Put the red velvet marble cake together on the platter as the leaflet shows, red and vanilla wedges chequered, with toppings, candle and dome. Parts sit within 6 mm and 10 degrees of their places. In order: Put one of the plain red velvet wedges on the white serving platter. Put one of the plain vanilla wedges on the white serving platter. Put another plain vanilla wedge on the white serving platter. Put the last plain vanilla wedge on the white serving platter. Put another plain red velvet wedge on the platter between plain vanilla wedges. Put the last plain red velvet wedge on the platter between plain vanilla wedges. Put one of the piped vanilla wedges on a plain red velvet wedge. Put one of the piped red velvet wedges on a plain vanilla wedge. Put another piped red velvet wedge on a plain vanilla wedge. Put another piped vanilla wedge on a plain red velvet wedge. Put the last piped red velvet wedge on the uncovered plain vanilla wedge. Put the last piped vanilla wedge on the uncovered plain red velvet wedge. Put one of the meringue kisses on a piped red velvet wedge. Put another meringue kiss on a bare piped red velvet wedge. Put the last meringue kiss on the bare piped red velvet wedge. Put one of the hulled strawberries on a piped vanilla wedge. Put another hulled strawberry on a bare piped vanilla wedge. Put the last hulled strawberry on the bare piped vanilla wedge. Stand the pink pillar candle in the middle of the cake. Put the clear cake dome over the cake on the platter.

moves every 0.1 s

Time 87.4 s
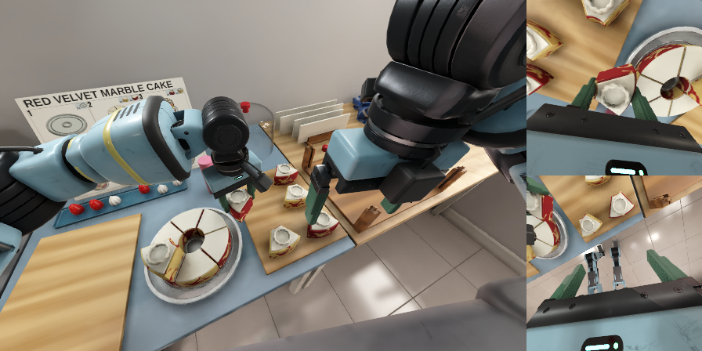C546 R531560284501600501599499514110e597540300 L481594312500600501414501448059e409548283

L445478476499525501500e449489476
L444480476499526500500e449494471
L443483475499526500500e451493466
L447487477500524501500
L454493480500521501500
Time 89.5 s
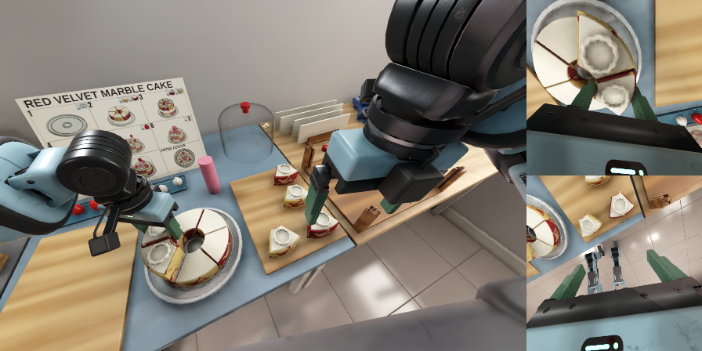C546 R531560284501600501599499514110e597540300 L442600295500600500401500513059e375553258

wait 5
L500500500500500500500
hold
hold
hold
R500500500500500500465 L500500500500500500516
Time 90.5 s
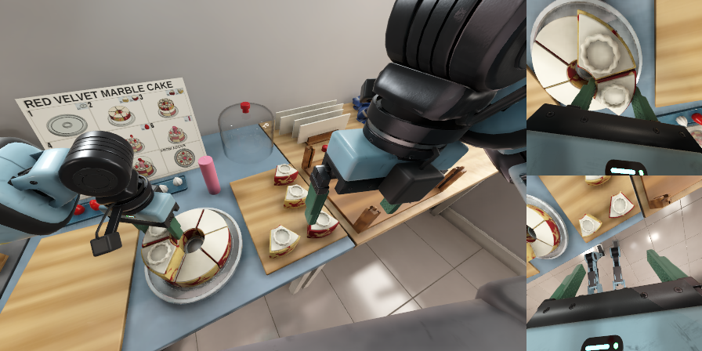C546 R531560284501600501599499514110e597540300 L442600295500600500401500513060e375553258

hold
hold
hold
hold
hold
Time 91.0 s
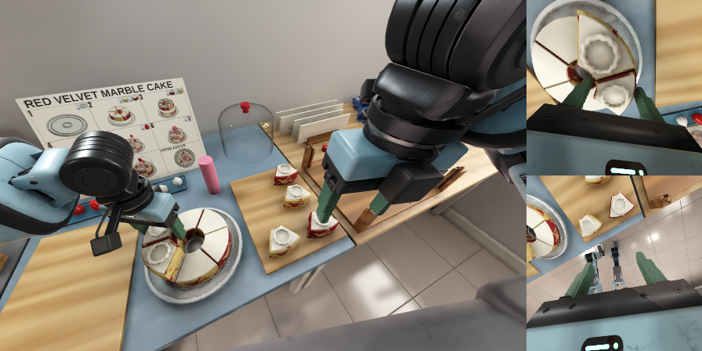C546 R531560284501600501599499514075e597540300 L442600295500600500401500513075e375553258

R500503502500503500500e504497498 L500495500
R501509507500510500500e511493494 L499483500
R502517513499520501500e520487488 L495472499
R503526520499530501500e525484485 L487464498
R504532525500536500500 L476463496
